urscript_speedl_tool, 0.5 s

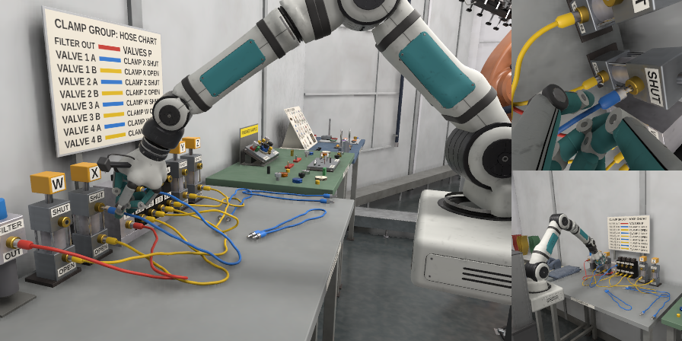R -286 265 803, -50 85 15, 6 -14 99, 26, tips 0 -18 146, -20 6 93, 15 21 146, -11 15 147, 12 4 124. Base. Camera 393, 0 22 98, 100 -1 0

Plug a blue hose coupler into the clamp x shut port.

speedl(in_tool([-0.004, -0.001, 0.004, -0.02, 0.10, -0.11]), a=5)
rq_move(213)
set_thumb([0.000, 0.000, 0.000])
set_index([0.000, 0.000, 0.000])
set_middle([0.000, 0.000, 0.000])
set_ring([0.000, 0.000, 0.000])
set_little([0.000, 0.000, 0.000])
set_base([0.000, 0.000, 0.000])
